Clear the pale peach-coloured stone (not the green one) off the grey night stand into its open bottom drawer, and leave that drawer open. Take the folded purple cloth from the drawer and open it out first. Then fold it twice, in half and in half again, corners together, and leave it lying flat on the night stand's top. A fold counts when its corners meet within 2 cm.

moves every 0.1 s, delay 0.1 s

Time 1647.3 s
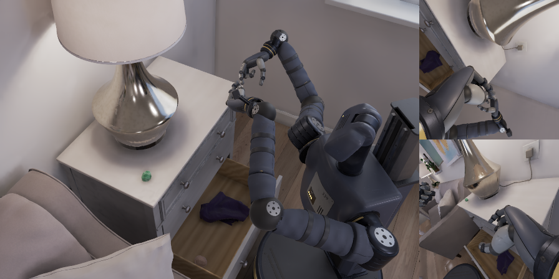C549 R544791575494550414400500507037t515511624i515582625m507543574r490540566l479539560e610821571 L526754529504496600566425494000t509451621i520459622m506456569r490459561l479460555e541759404

hold
Lt503506502i500492503m500500501r500500501
Lm500501503r500500502l500500502
Lm500501504r500501503l500501503
Lt503503501i501496501m500500503r500501503
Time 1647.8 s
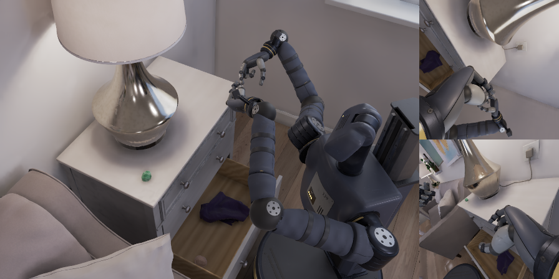C549 R544791575494550414400500507037t515511624i515582625m507543574r490540566l479539560e610821571 L526754529504496600566425494000t509453621i520454624m506457570r490459562l478460556e541758404

Lt502502501
Lt502500501i501499501m500499500r500499500l501500500
Lm500500498r500499498l501499498
Lm500500497
Lt502501500m500500497r500500498
Lr500500498l500500499
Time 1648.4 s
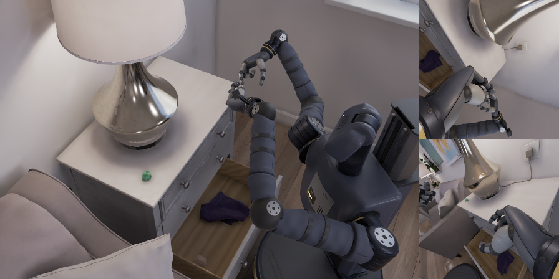C549 R544791575494550414400500507037t515511624i515582625m507543574r490540566l479539560e610821571 L526754529504496600566425494000t509452622i521454624m506456570r490459563l479460556e541758404

Lm500500499l500500499
hold
hold
Li501498501
hold
hold
Lt502503501i500497501
Lm500500501r500500501l500500501
Lt502503501m500500502r500500502l500500502
Lm500500503r500500502
Lr500500502
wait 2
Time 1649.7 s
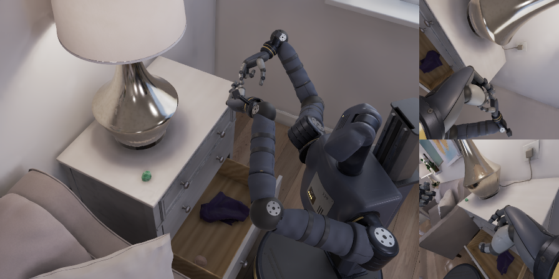C549 R544791575494550414400500507037t515511624i515582625m507543574r490540566l479539560e610821571 L526754529504496600566425494000t509454622i521453624m506456572r490459564l478460558e541758404

hold
hold
hold
hold
hold
hold
hold
hold
hold
hold
hold
hold
hold
hold
hold
hold
hold
hold
hold
hold
hold
hold
hold
hold
hold
hold
hold
hold
hold
hold
hold
hold
hold
hold
hold
hold
hold
hold
Lt501502501
hold
hold
hold
Lt502502501
hold
Ll500500501
Li500497501
hold
hold
hold
Lm500500501
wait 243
L497502496499501504500i501497501e501495494
L494504492497502508500t501511502i500489503r500500501e503488488
L491506488496504511500t500527503i500475505m500500501l501501501e504484484
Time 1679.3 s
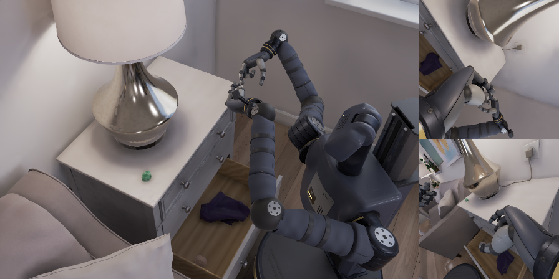C549 R544791575494550414400500507037t515511624i515582625m507543574r490540566l479539560e610821571 L525754528505498600569428495000t509454622i521452625m506456573r490459564l478460558e541758403

L489507486495504514500t499534501i499465502m500500502r500500502e505484483
L488507486494504515500t502528499i498472499r500501501e506484484
L488507486494505515500t503515499i497483497e506486485
L488507486495505516500t503506500i497494498e501496486
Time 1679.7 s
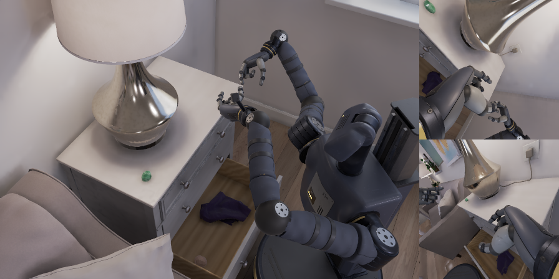C549 R544791575494550414400500507037t515511624i515582625m507543574r490540566l479539560e610821571 L520758522511507599582443495037t511489624i520417627m506456574r490460566l479461559e544751396

L488507485495505516500t502502500e498503486
L488508485494504515500i498500499
L488509484494504515500t501500500
L487510477495505515500
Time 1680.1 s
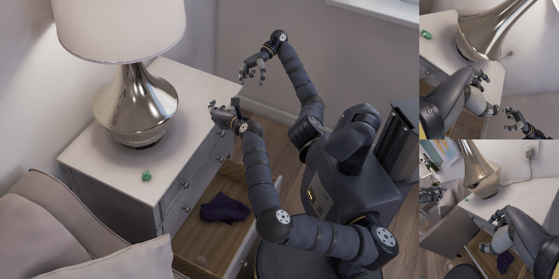C549 R544791575494550414400500507037t515511624i515582625m507543574r490540566l479539560e610821571 L515762516515519597593464492042t513493624i517414626m506456574r490460566l479461559e544750390

L487512470495505515500i499500500
L487514463495504513500t501499500e504503468
L488515462496503511500t501499501e506503466
L491511469497503509500
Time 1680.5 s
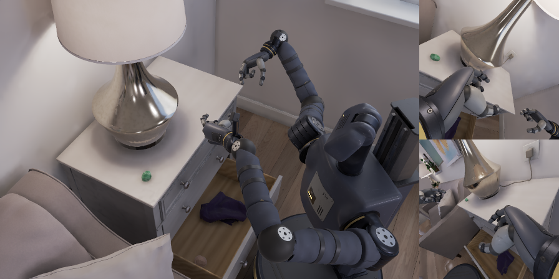C549 R544791575494550414400500507037t515511624i515582625m507543574r490540566l479539560e610821571 L509768502516529594598484488042t514492624i516414626m506456575r490460566l479461559e544752378

L494508478498502505500
L497504489499501502500
L500501497
hold
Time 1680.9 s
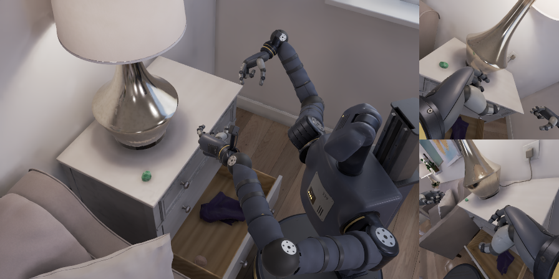C549 R544791575494550414400500507037t515511624i515582625m507543574r490540566l479539560e610821571 L507771494517533593599491486041t515492625i516414626m506456575r490460566l479461559e546753369

hold
hold
R500498500 L500498500
R500494500e500495500 L500495500e500494500
R500490500e500490499 L500490500e500490500
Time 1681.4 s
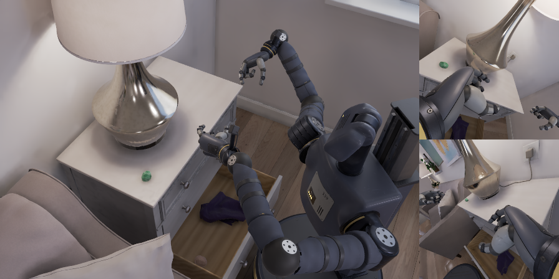C549 R544790575494550414400500507037t515511624i515582625m507543574r490540566l479539560e610821571 L507770494517533593599490486041t515492625i516414626m506456575r490460566l479461559e546753369

R500487499e500487499 L501487500e499487500
R500484499e500485499 L500484500e500484500
R500481500e500481500 L500481500e500481500
R501477500e500478501 L500477499e501478500
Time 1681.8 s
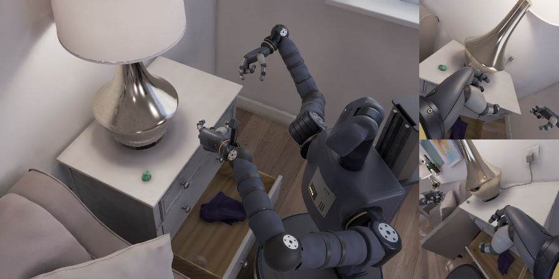C549 R544783575494550414400500507037t515511624i515582625m507543574r490540566l479539560e610815571 L507764494517533593599490486041t515492625i516414626m506456575r490460566l479461559e546747369

R501474500e499477502 L500474499e502475500
R500476500e499478501 L500475499e502476500
R500479500e500479500 L500479500e500480500
R500479500e500479500 L500480500e500480500
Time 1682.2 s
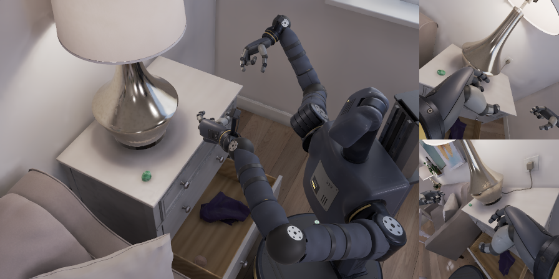C549 R544773575494550414400500507037t515511624i515582625m507543574r490540566l479539560e609805572 L507753493517533593599490486041t515492625i516414626m506456575r490460566l479461559e547736369

R500479500e500480500 L500479500e500479500
R500481500e501481499 L500481500e500481500
R500481500e501481500 L500481500e500481500
R500481499e500481500 L500481500e500481500
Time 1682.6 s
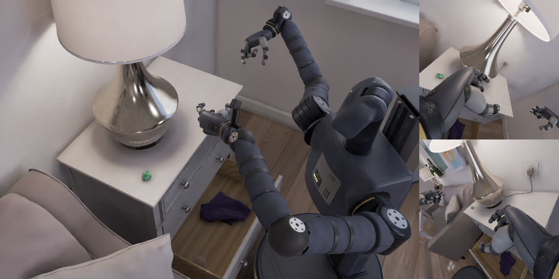C549 R544764575494550414400500507037t515511624i515582625m507543574r490540566l479539560e610796572 L507744494517533593599490486041t515492625i516414626m506456575r490460566l479461559e547727369

R500481499e500481499 L500481500e500481500
R501480500e500480500 L501480500e500480500
R500479500e500480500 L501480500e500480500
R500480500e500480500 L500480499e500481500
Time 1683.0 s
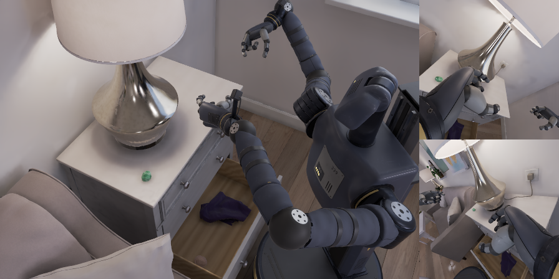C549 R545755575494550414400500507037t515511624i515582625m507543574r490540566l479539560e610787572 L507735494517533593599490486041t515492625i516414626m506456575r490460566l479461559e547719369

R500481500e500481500 L500481499e500481500
R500481500e500482500 L500481500e500481500
R500481499e500482500 L500481500e500481500
R500481500e500481500 L500481500e500481500
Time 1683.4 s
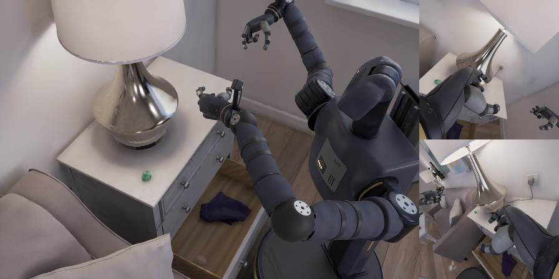C549 R544746575494550414400500507037t515511624i515582625m507543574r490540566l479539560e610778572 L507727494517533593599490486041t515492625i516414626m506456575r490460566l479461559e547710369

R500481500e500481499 L500481499e500481500
R500480499e500480500 L500479500e500480500
R501480499e501481500 L500480500e500481500
R501481500e500481500 L500481500e500482500
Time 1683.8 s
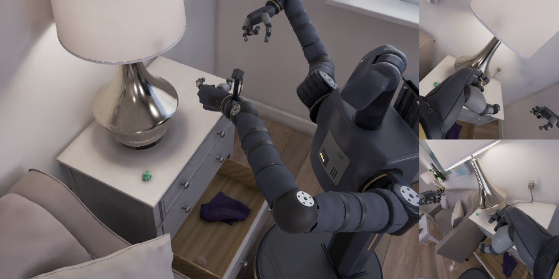C549 R544738575494550414400500507037t515511624i515582625m507543574r490540566l479539560e610770572 L507718494517533593599490486041t515492625i516414626m506456575r490460566l479461559e547701369

R500482500e500482499 L500482500e499482500
R500480500e500480500 L500480499e500480500
R500480500e500480500 L500481499e500481500
R500481500e500481500 L501481500e500481500
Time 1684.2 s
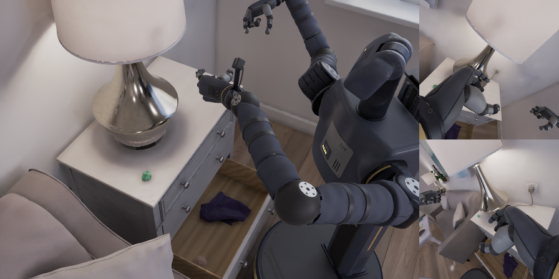C549 R544729575494550414400500507037t515511624i515582625m507543574r490540566l479539560e610761572 L507709494517533593599490486041t515492625i516414626m506456575r490460566l479461559e547693369

R500482500e500482499 L501481500e500481500
R500481500e500481499 L500481500e500481500
R500479499e500480500 L500480500e500480500
R500479499e500480500 L500480500e500480500
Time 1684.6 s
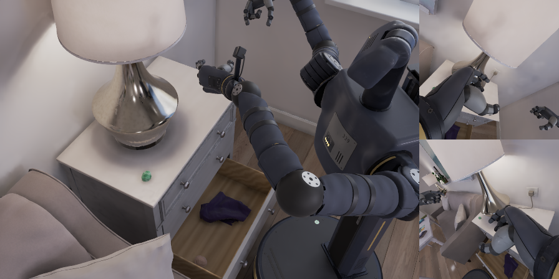C549 R544721575494550414400500507037t515511624i515582625m507543574r490540566l479539560e610753572 L507701494517533593599490486041t515492625i516414626m506456575r490460566l479461559e547684369

R500480500e500480500 L500480499e500480500
R500481500e501480500 L500480499e500481500
R500483500e501482499 L500482500e499483500
R501486500e501484498 L500486500e498485500
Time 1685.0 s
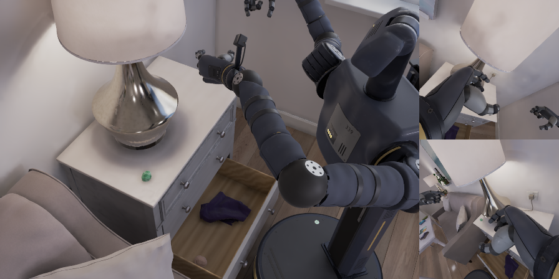C549 R544712575494550414400500507037t515511624i515582625m507543574r490540566l479539560e610744572 L507692494517533593599490486041t515492625i516414626m506456575r490460566l479461559e547676369

R501489499e501488498 L500490500e498489500
R500493499e500493499 L500494500e499494500
Re500497500 Le500497500
hold
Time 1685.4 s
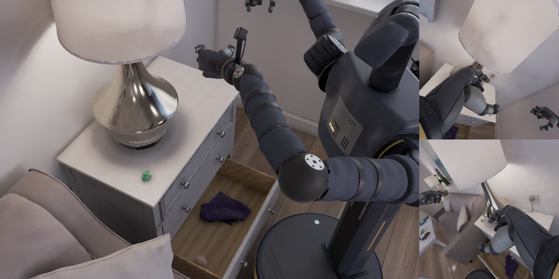C549 R545708575494550414400500507037t515511624i515582625m507543574r490540566l479539560e610738571 L507689494517533593599490486041t515492625i516414626m506456575r490460566l479461559e546671369

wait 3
R500499499
R499498497499499498500
R497497495498499497500e503494502
R496497493498499496500e505491503
